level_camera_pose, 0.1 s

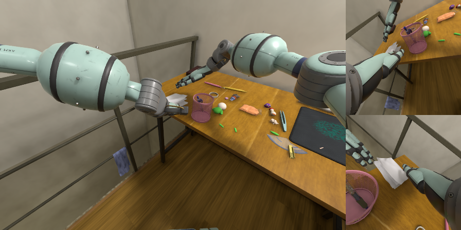R 110 330 580, 0 100 -8, -88 4 46, 27, tips 55 104 74, 26 139 102, 4 153 102, -17 141 102. L -5 356 369, 7 100 -1, -21 0 -98, 29, tips 55 -104 74, 27 -143 97, 5 -153 102, -18 -145 97. Camera 1126, 0 63 78, 100 0 0
R527583395500600492412504546027t500500500i500500500m500500500r500500500 L499589342507600499479500402029t500500500i500500500m500500500r500500500

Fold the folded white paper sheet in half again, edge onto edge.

R527583395500600492411504546027t501500500i500501500 L499592343507600499479500402029r499501501
